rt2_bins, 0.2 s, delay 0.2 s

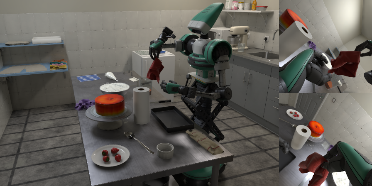R 451 45 1222, 7 1 -100, 98 17 7, 0, tips 15 38 125, 21 50 125, 4 48 126, -13 47 122, -28 49 109. L 421 194 1086, -14 -99 5, -99 14 1, 33, tips 15 -25 124, 21 -71 125, 4 -73 125, -13 -73 122, -28 -75 109. Base. Camera 1141 1676 1594, -31 -89 -34, -94 33 -1

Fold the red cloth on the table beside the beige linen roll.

0 128 128 128 128 128 128 255 128 128 128 128 128 128 128 128 128 128 128 128 128 128 128 134 113 120 119 129 119 160 128 128 128 128 128 128 128 128 128 128 128 128 128 128 128 128 128 128
